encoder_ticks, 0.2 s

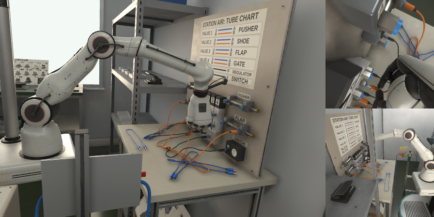R joints 21 35 71 -8 82 60, 745 -135 981, 33 71 -62, -15 -61 -78, 0, tips 24 54 155, 26 79 157, 9 64 89, -14 61 80, -31 59 72. Torso joints 469. Base. Camera 74 -988 1311, 46 85 -24, 88 -46 8
2286,2451,2853,1958,2982,2733,0,24,54,155,26,79,157,9,64,89,-14,61,80,-31,59,72,469,0,0,2048

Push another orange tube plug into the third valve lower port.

2285,2456,2845,1956,2985,2734,0,27,72,145,30,60,146,9,64,90,-14,61,80,-31,59,72,469,0,0,2048
